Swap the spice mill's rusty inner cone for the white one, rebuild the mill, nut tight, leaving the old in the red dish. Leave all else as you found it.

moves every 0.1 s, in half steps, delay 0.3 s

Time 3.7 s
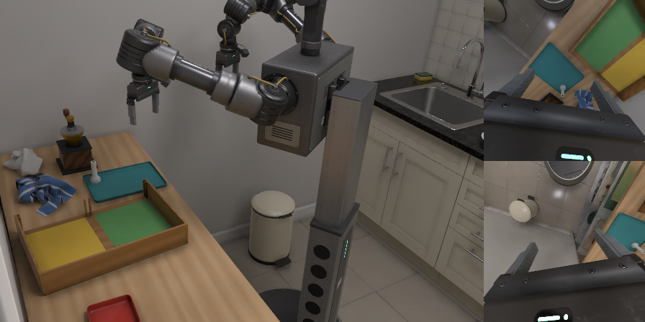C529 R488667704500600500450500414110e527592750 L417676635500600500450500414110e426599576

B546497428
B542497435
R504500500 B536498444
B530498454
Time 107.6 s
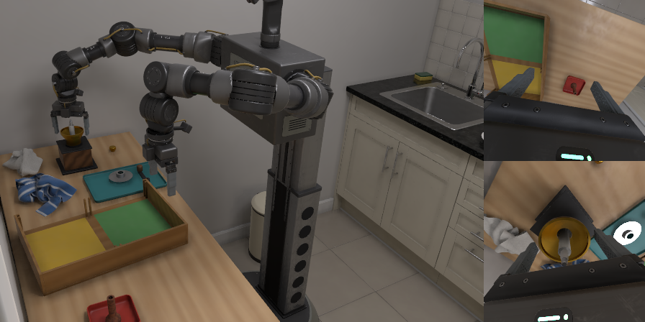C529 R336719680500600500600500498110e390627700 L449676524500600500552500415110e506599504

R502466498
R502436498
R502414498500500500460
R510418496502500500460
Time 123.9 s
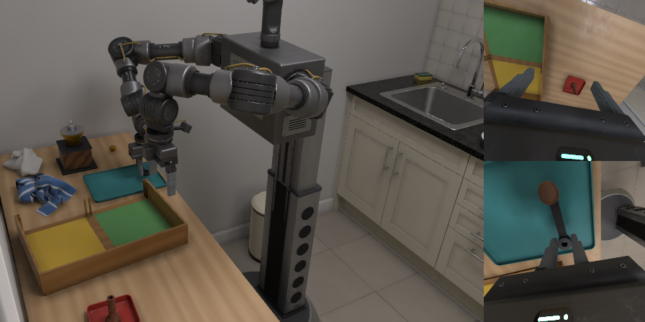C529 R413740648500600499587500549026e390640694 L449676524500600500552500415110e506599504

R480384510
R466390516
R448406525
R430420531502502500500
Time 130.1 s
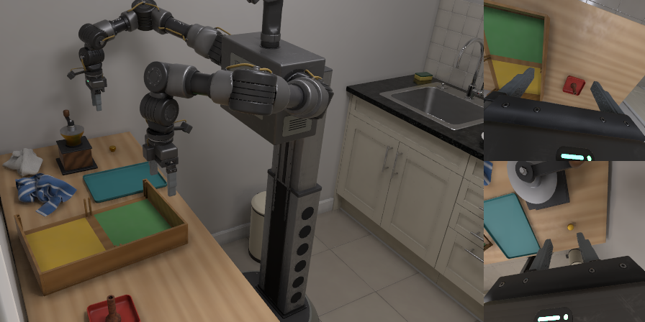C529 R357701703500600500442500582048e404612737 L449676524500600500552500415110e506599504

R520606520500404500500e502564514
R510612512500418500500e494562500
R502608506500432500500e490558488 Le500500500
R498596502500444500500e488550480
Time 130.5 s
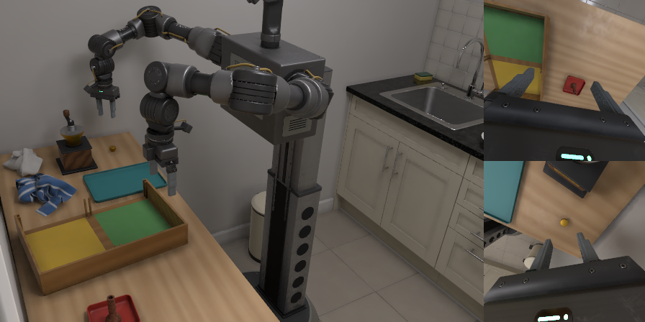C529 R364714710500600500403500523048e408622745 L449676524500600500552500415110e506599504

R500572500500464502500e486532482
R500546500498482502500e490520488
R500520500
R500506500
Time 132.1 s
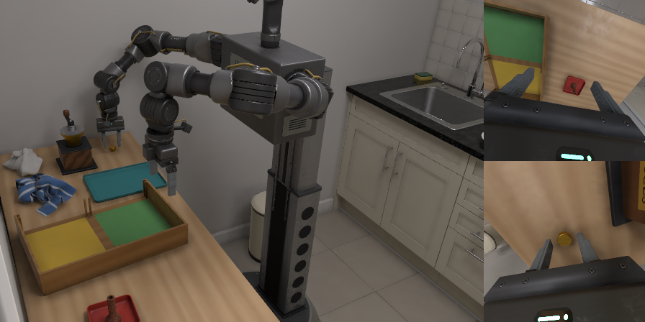C529 R365751711500600500406500466048e403641738 L449676524500600500552500415110e506599504

hold
R500500500500500500460
R500500500500500500460
R500500500500500500460
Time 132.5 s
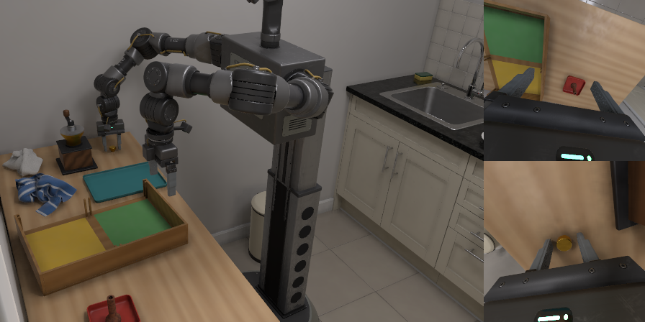C529 R365753711500600500406500466048e403641738 L449676524500600500552500415110e506599504

R502500500500500500469
hold
hold
R500492500
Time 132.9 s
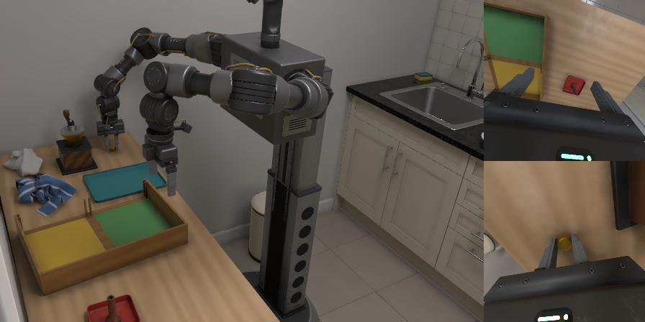C529 R365753711500600500406500466027e403641738 L449676524500600500552500415110e506599504

R500478500
R500452500
R500422498
R500400498
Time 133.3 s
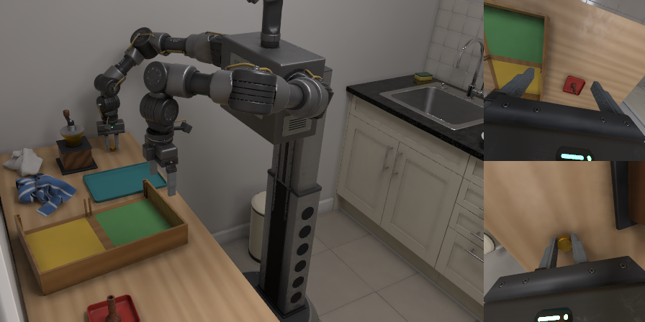C529 R365752711500600500406500466026e403641738 L449676524500600500552500415110e506599504

R502390500
R500386500
R496386498
R488386492e504458502
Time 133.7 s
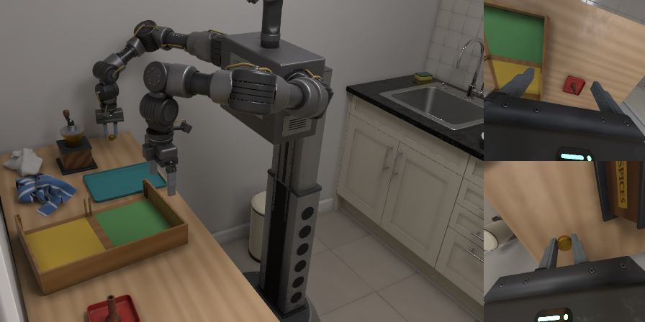C529 R365736711500600500406499466026e405635743 L449676524500600500552500415110e506599504

R480386482e494450486
R468396468e482444466
R455408452e469432440
R445430439e461436420
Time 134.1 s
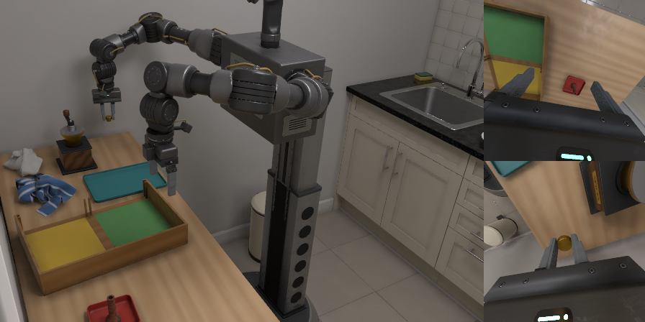C529 R364714710500600499406499466026e409627747 L449676524500600500552500415110e506599504

R435450425
R429468421
R425482419
R427492423
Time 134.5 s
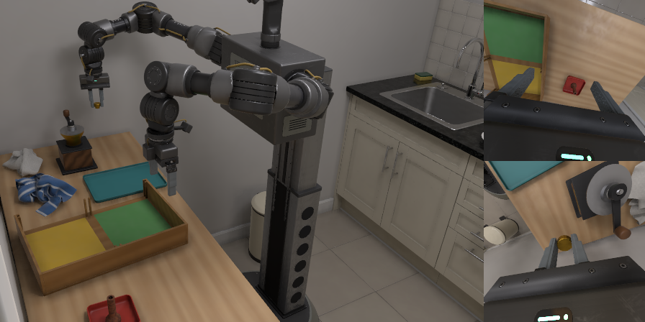C529 R355697701500600500406500466026e404615737 L449676524500600500552500415110e506599504

R433498429
R451508447
R474522470
R492530492
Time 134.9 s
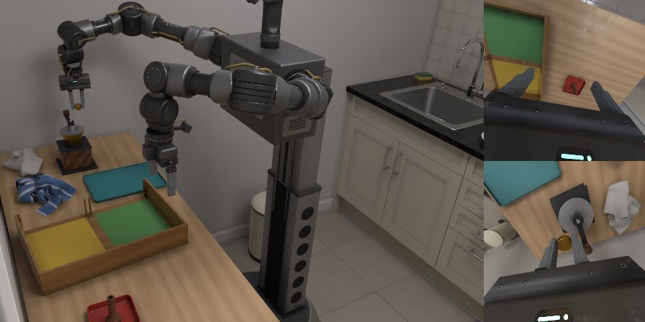C529 R341694685501600500406501466026e395611714 L449676524500600500552500415110e506599504

R500528502
R502520502
hold
hold
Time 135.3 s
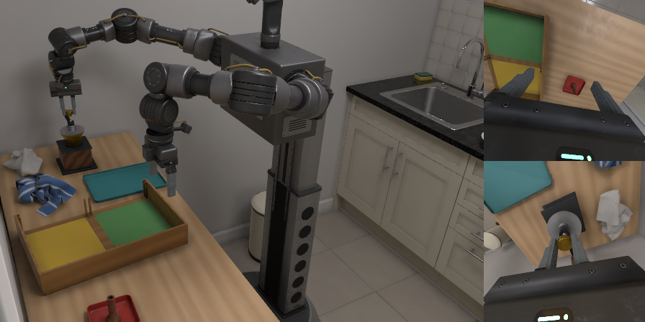C529 R336698679500600500406500466026e392615701 L449676524500600500552500415110e506599504

R500498498
hold
hold
R500504500
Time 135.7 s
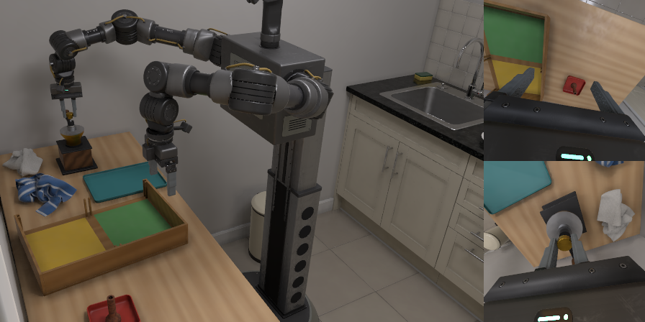C529 R336700679500600500406500466026e391616702 L449676524500600500552500415110e506599504

R502510500
R502512498
R500512500
R500508500
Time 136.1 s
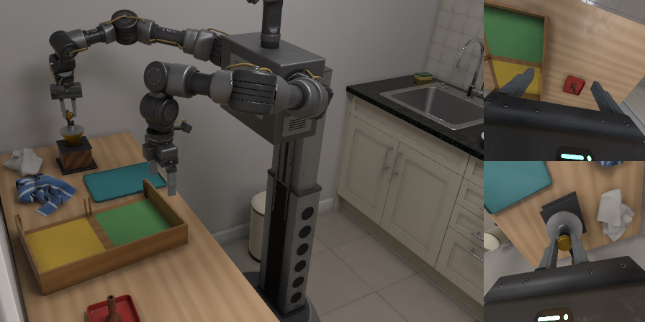C529 R336701679500600500406500466026e391617702 L449676524500600500552500415110e506599504

hold
hold
hold
R500502498500550500500
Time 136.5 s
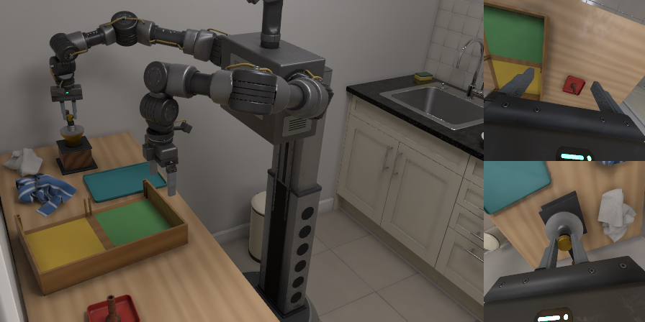C529 R336703679500600500406500466026e391618702 L449676524500600500552500415110e506599504

R500502498500600500500
R498502498500628500500e498514500
R498502500500628500500
R498502500500628500500e500502500
R498502500500632500500
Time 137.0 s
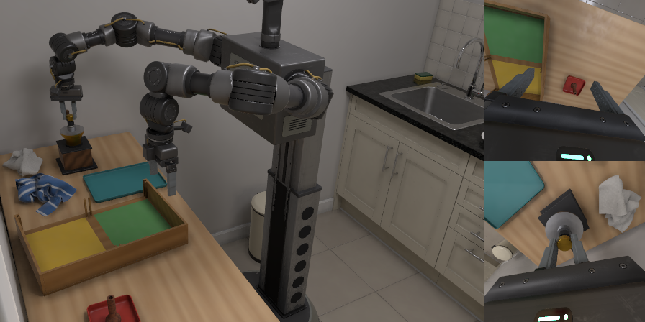C529 R336703679500600500400500496026e391619702 L449676524500600500552500415110e506599504

R498502500500630500500e500502500
R498502500500630502500e500500502
R498502502500628502500e500498502
R498502502500628500500e500502502
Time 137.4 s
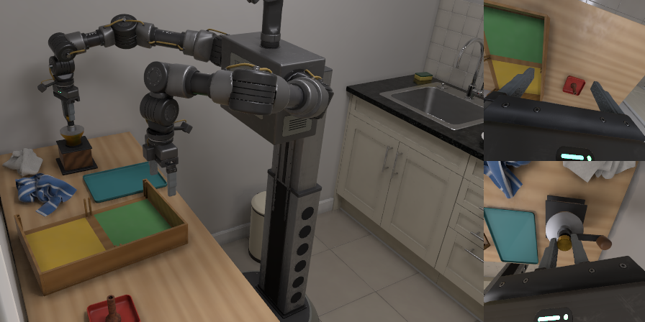C529 R335703679500600500433500574026e391621701 L449676524500600500552500415110e506599504

R500502502500630500500e500502502
R500502500500630500500e502496508
R500502500500628500500
R500502500500628500500e500502502
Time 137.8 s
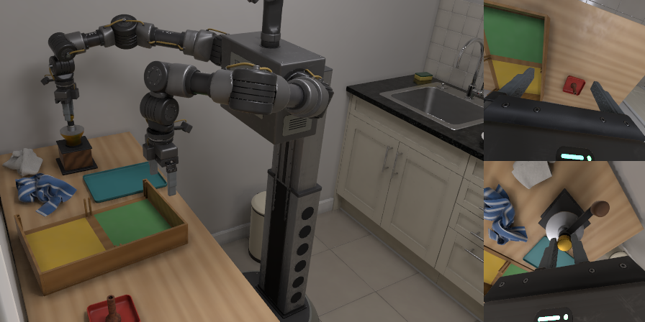C529 R335703680500600500516500599026e391621701 L449676524500600500552500415110e506599504

R500504500500630500500e502498508
R502504498500630500500e502494508
R502504498500630500500
R502502498500628500500e500504506
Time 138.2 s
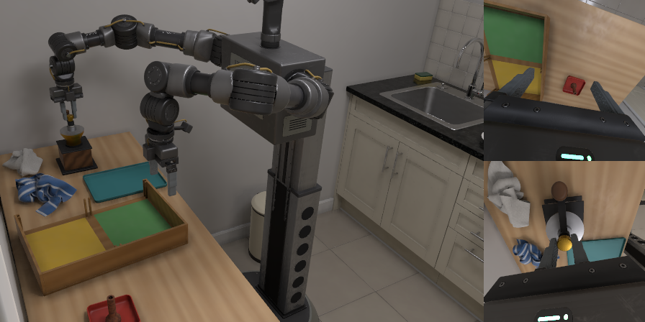C529 R335703680500600500586500551026e391621701 L449676524500600500552500415110e506599504

R502502498500630502500e500500504
R500502496500628502500e502494506
R500502496500628502500
R500502496500628500500e500502500
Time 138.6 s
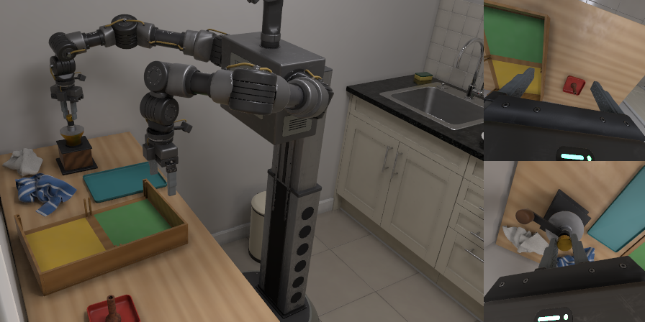C529 R336703680500600500594500465026e391621702 L449676524500600500552500415110e506599504

R498502496500630500500e500498498
R498502496500620500500
R498502496500580500500
R498502498500534500500
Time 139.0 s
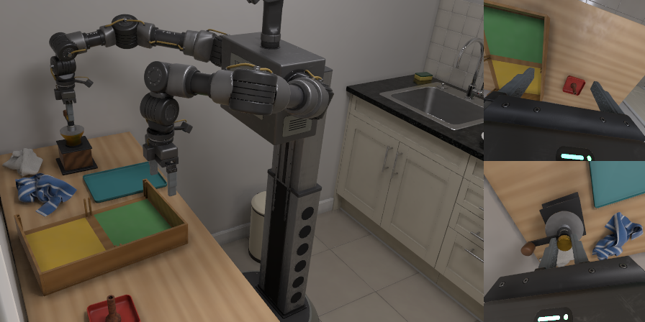C529 R336703680500600500532500405026e391621703 L449676524500600500552500415110e506599504

hold
hold
R498504498500500500514
R498504498500500500512
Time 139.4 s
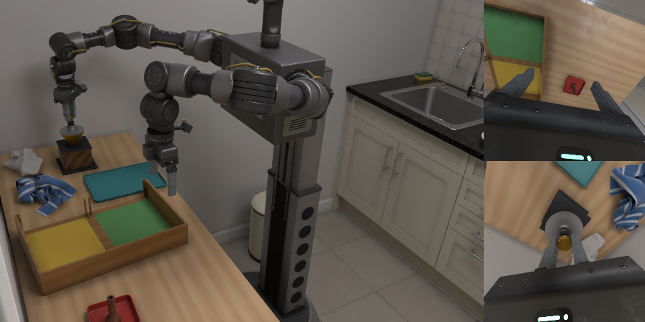C529 R336703680500600500476500403026e391621702 L449676524500600500552500415110e506599504

hold
R498502498500498500500
R500500500500490500500
R502498502500450502500e502484504
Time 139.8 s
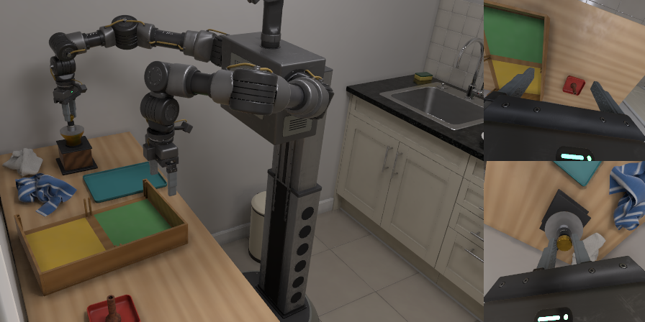C529 R336703679500600500475500403037e391621702 L449676524500600500552500415110e506599504

R502498502500406500500
R502496502500380500500
R500498500500372500500
R498500500500370500500
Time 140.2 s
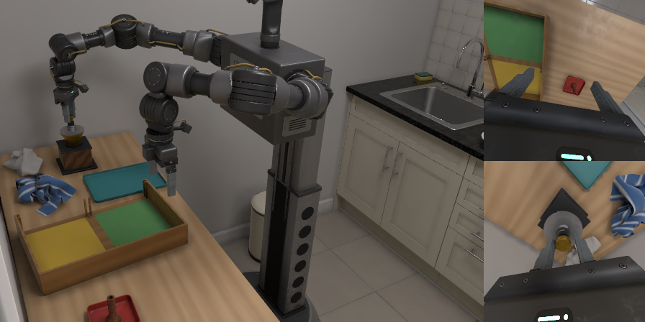C529 R336704679500600500496500400038e391621702 L449676524500600500552500415110e506599504

R500500500500370500500
R500498500500372500500e502492502
R502498500500372500500e500502502
R500500500500372500500
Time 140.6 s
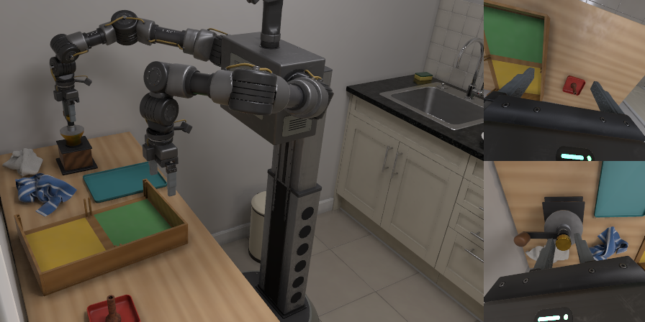C529 R336703680500600500574500433038e391617702 L449676524500600500552500415110e506599504

R500500500500370500500e500502500
R498500498500372502500
R500502500500374502500e500502504
R500498500502372500500e500504500
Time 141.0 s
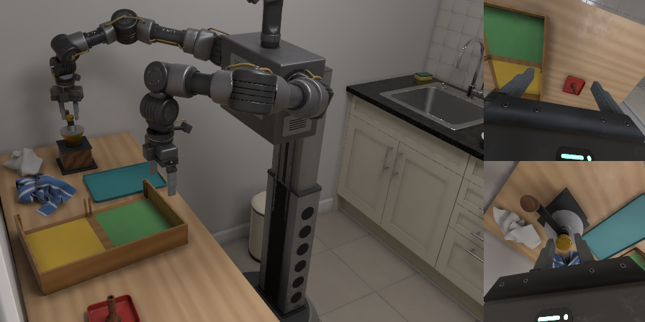C529 R336703680500600500599500515038e391616702 L449676524500600500552500415110e506599504

R500498502502372500500
R500498500500370500500e500500500
R500500500500372500500
R500500500500370500500e500502502
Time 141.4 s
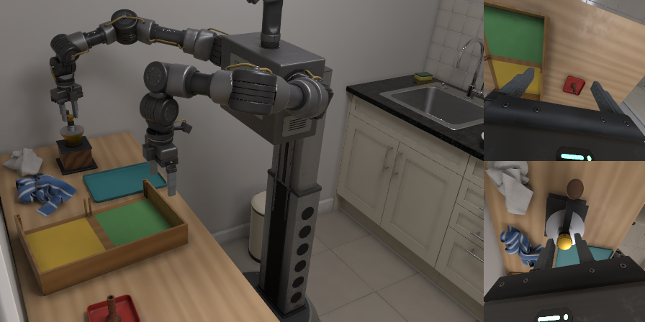C529 R336703679500600500551500586038e391616702 L449676524500600500552500415110e506599504

R498500500500372500500e498508498
R500500500500372500500
R500500500500372500500e500498498
R500498500500372500500e500498498
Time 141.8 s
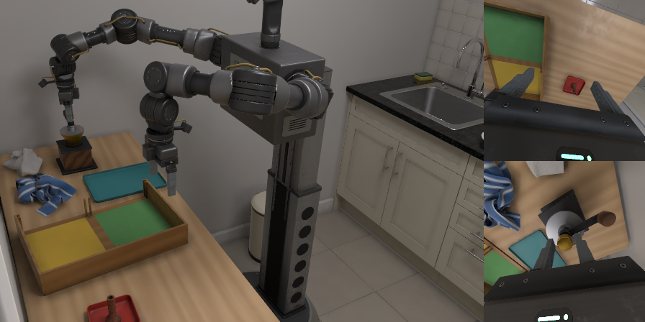C529 R336703679500600500466500594038e392616701 L449676524500600500552500415110e506599504

R500500500500370500500e500504502
R500498500500370500500
R500498502500380500462e500498498
R500498500500422500500
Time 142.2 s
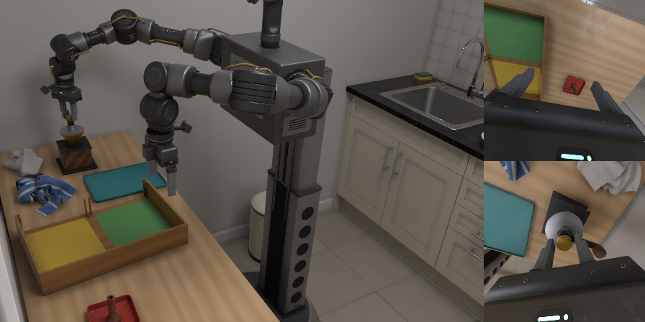C529 R335703679500600500406500533038e391616701 L449676524500600500552500415110e506599504

R500500500500468500500
hold
R498500500500508500500
R498500500500550502500
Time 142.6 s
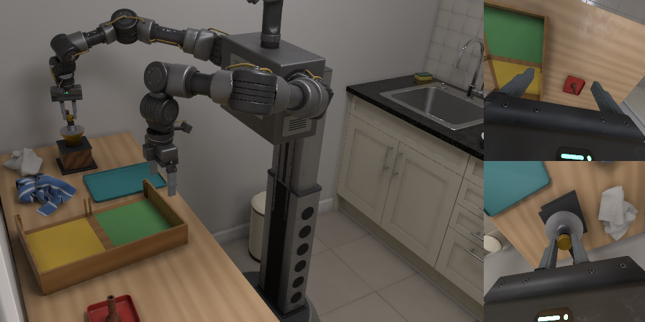C529 R336703680500600500406500467027e392616701 L449676524500600500552500415110e506599504

R498500500500596502500
R498500500500622500500
R500500500500628500500
R500502500500630502500
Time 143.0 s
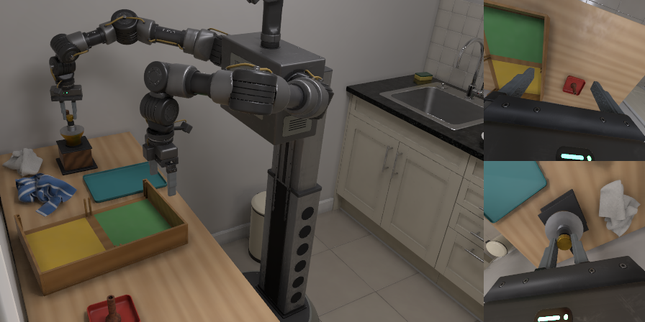C529 R336703680500600500401500486026e391616701 L449676524500600500552500415110e506599504

R500502500500630502500e500506506
R500502500500630500500
R500502500500630500500e500498500
R500502498500628500500
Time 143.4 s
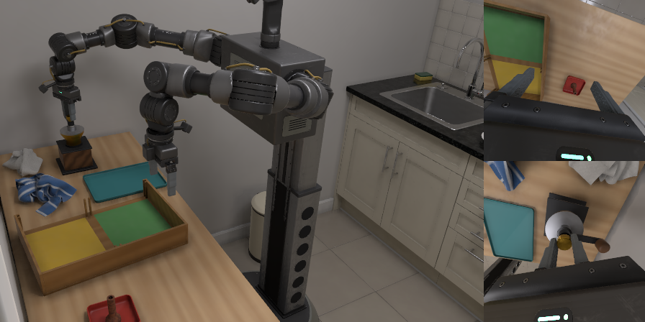C529 R335703680500600500426500567026e391620702 L449676524500600500552500415110e506599504

R500502498500628500500e500498500
R500502498500630500500e500498498
R500502498500628500500e500498498
R500502498500630500500e500500498
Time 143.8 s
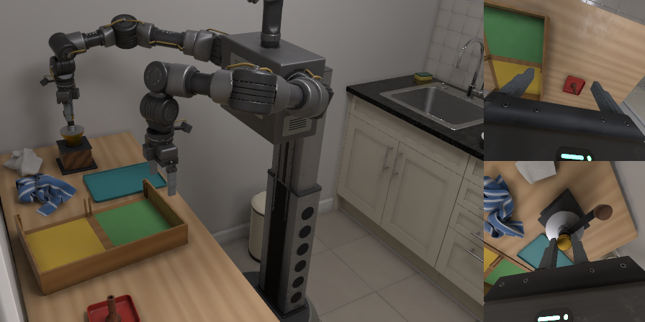C529 R335703680500600500505500600026e391621702 L449676524500600500552500415110e506599504

R500502498500628500500
R500502498500630500500e500500500
R500500498500630500500
R500500498500628500500e500500500
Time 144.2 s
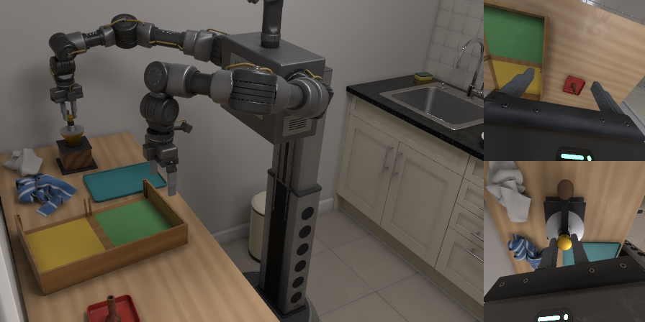C529 R335703680500600500580500560026e391620702 L449676524500600500552500415110e506599504

R498500498498630500500e500498500
R498500498500628500500e500496498
R498500496500628502500e500500500
R498502496500628502500e500502500
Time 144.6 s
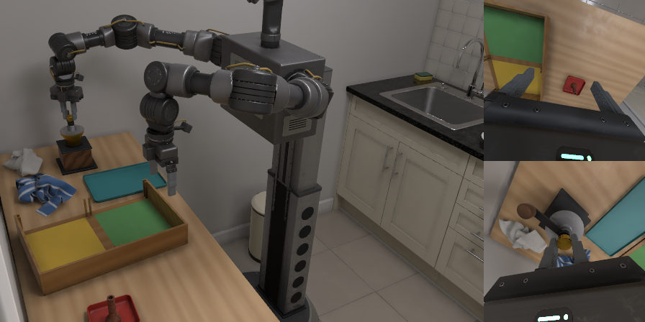C529 R336703680500600500597500475026e391621702 L449676524500600500552500415110e506599504

R498502496500630502500e500500500
R498502498500628502500
R498502498500622502500e500502502
R498502498500580500500
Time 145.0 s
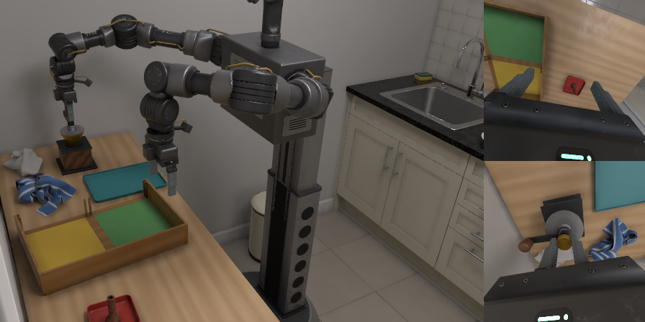C529 R336703680500600500543500410026e391621701 L449676524500600500552500415110e506599504

hold
hold
hold
R498502498500500500515
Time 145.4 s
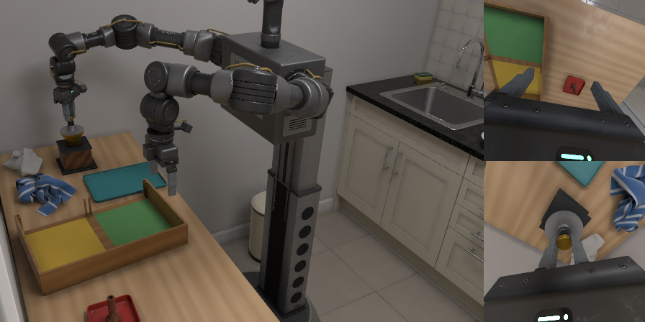C529 R336703680500600500476500403026e391621702 L449676524500600500552500415110e506599504

R498502498500500500512
hold
hold
R500498500500492502500
R502498502500450502500e502486504
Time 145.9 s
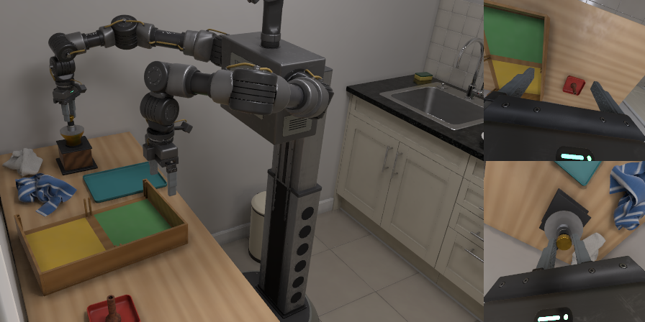C529 R336703679500600500475500403039e391621701 L449676524500600500552500415110e506599504

R502500502500404500500
R502500500500378500500
R500500498500372500500
R500498500500372500500
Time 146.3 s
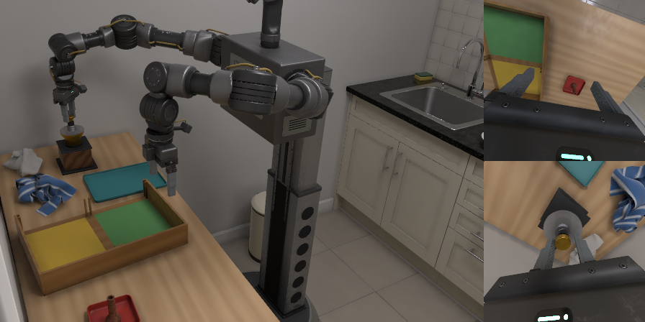C529 R335703679499600500487500401038e391620702 L449676524500600500552500415110e506599504

R500500502502370500500e500492494
R500498500500372500500e500498498
R502500500500372500500
R500500500500374500500e500500500
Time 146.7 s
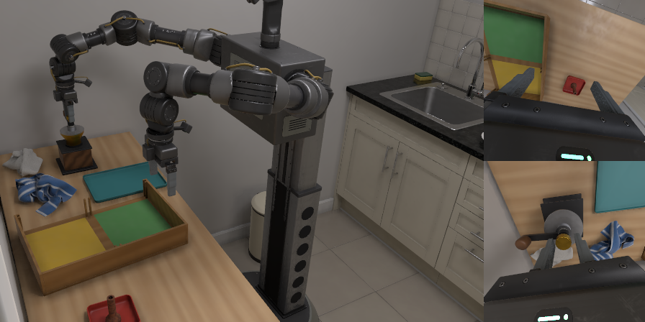C529 R335704679500600500567500426038e391617702 L449676524500600500552500415110e506599504

R500500500502372500500e500502500
R500500500502370500500e500504500
R500498500500372500500e500502502
R500498500500372500500
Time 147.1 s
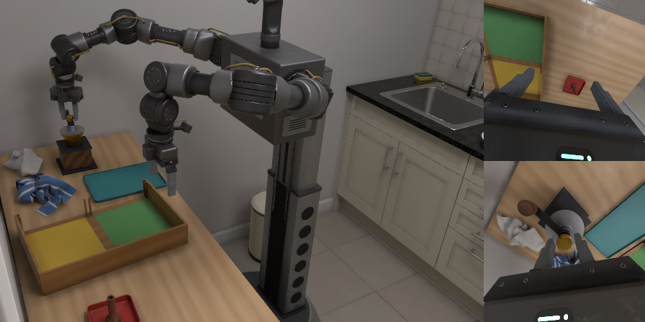C529 R335703680500600500600500503038e391616702 L449676524500600500552500415110e506599504

R500498500500370500500e500498500
R500500500500370500500e500502500
R500500500500370500500e500504502
R500500500500372500500e500502502
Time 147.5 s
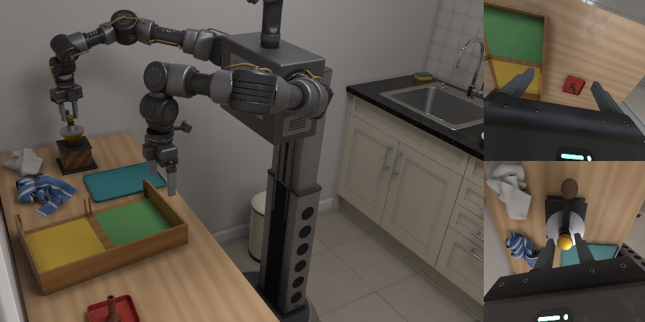C529 R335703680500600500552500586038e391616701 L449676524500600500552500415110e506599504

R500500500500372500500
R500500500500372500500e500500500
R500498500500370500500e500504502
R502498500500372500500
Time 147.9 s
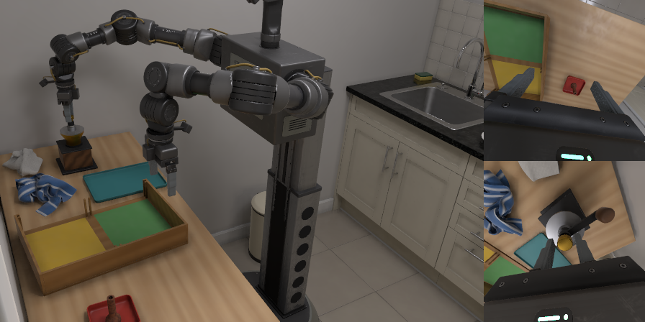C529 R335703679500600500477500597038e391617701 L449676524500600500552500415110e506599504

R500500500500372500500e500502500
R500500500500372500500
R502500500500380500462
R500498500500420500500
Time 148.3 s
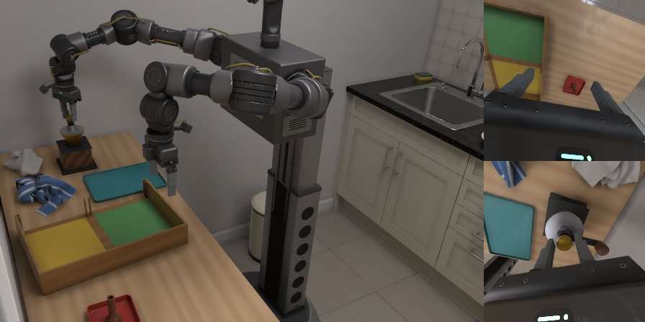C529 R335703680500600500410500544038e391616701 L449676524500600500552500415110e506599504

R502500500500466500500
hold
hold
hold
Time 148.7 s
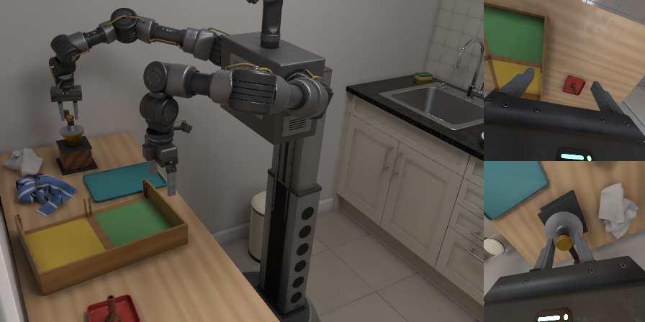C529 R335703679500600500405500469036e392615701 L449676524500600500552500415110e506599504

R498498500500508500500
R498498500500550500500
R498498500500596502500
R498500500500622502500
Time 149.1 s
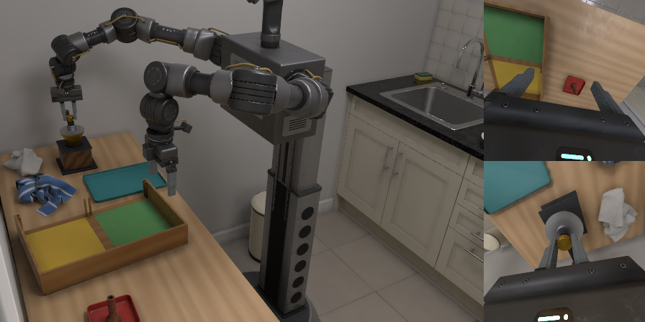C529 R336703680500600500406500466026e392614701 L449676524500600500552500415110e506599504

R500500500500628500500
R500498500500628500500
R500498500500628502500
R500498500500628502500e500504504
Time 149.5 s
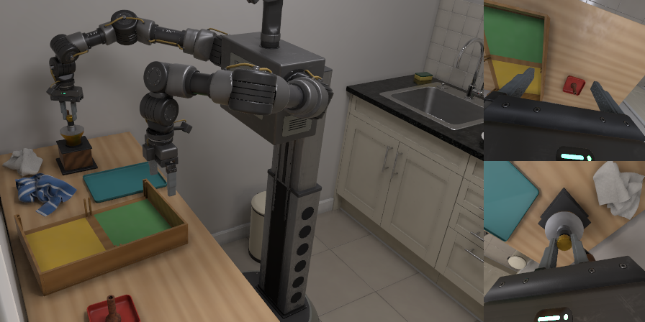C529 R336703680500600500402500518026e391617701 L449676524500600500552500415110e506599504

R500498500500628500500
R500498500500630500500e500498498
R500498500500628500500e500498500
R500498498500630500500e500498500
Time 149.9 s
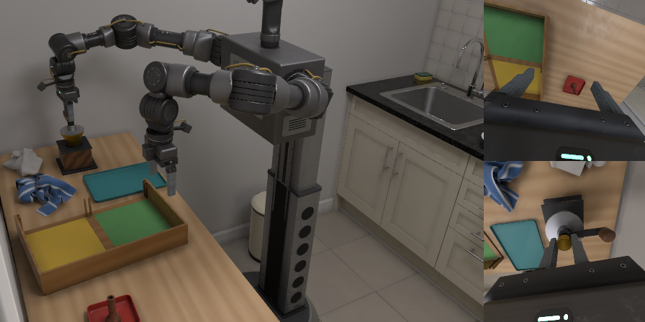C529 R335703680500600500452500587026e391621702 L449676524500600500552500415110e506599504

R500500498500630500500e500500500
R500500498500630500500e500500500
R500500498500628500500e500500500
R500500498500628500500e500502500
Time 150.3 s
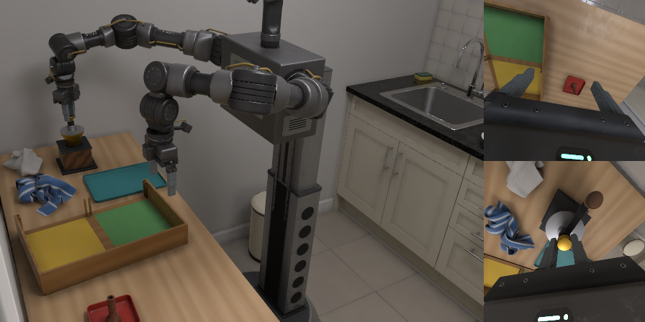C529 R335703680500600500537500593026e391621702 L449676524500600500552500415110e506599504

R500500498500628500500e500500498
R500500498500628500500e500500498
R498500498500630500500e500498498
R498500498500630500500
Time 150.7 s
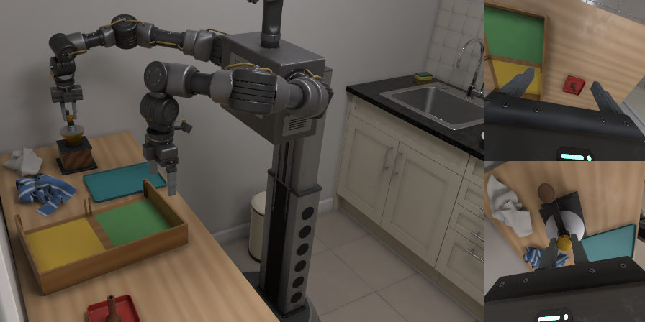C529 R335704680500600500595500530026e391621702 L449676524500600500552500415110e505599504

R498500498500628500500e500498498
R498500498500628502500
R498500498500628502500e500500500
R498500498500630502500e500498500
